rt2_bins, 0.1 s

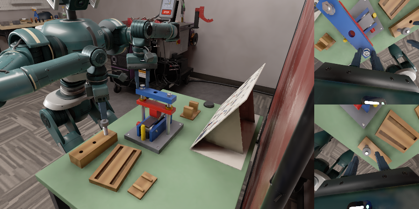R 327 -157 144, 0 1 -100, 82 -58 -1, 50. L 393 3 211, 0 -1 -100, -77 -64 1, 27. Base. Camera 827 -572 522, -47 74 -49, 84 54 1

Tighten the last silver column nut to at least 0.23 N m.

0 128 128 128 128 128 128 140 128 128 128 128 128 138 192 128 128 128
